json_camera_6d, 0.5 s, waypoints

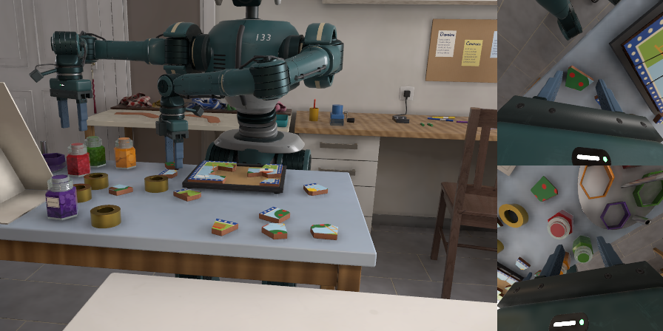R -466 -109 1180, -2 96 27, -86 -15 49, 61. L -208 -13 1237, -2 96 27, 48 25 -84, 64. Base. Camera 343, 2 -96 -27
{"right": {"position": [-0.466, -0.109, 1.180], "rotation": [-0.517, 0.222, -0.827, -0.856, -0.154, 0.494], "gripper": 0.061}, "left": {"position": [-0.208, -0.013, 1.237], "rotation": [0.875, -0.115, 0.471, 0.484, 0.245, -0.840], "gripper": 0.064}, "base": [0.000, 0.000, 0.000]}

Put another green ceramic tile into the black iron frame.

{"right": {"position": [-0.466, -0.109, 1.180], "rotation": [-0.517, 0.223, -0.827, -0.856, -0.154, 0.493], "gripper": 0.061}, "left": {"position": [-0.209, -0.013, 1.237], "rotation": [0.874, -0.115, 0.471, 0.485, 0.246, -0.839], "gripper": 0.046}, "base": [0.000, 0.000, 0.000]}
